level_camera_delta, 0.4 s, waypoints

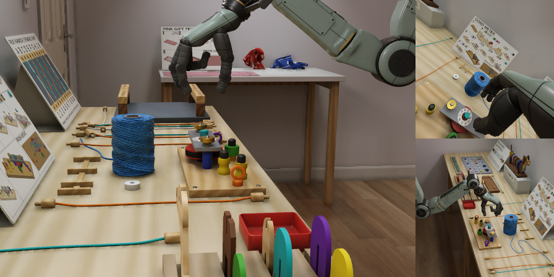R -7 140 1172, 0 100 0, -99 0 -12, 53, tips 20 20 149, 30 92 150, 8 93 150, -13 48 80. Camera 318, 0 21 98, 100 -1 0

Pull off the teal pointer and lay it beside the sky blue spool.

R499520497500500500471t500514498i500493499m500493498r500500498
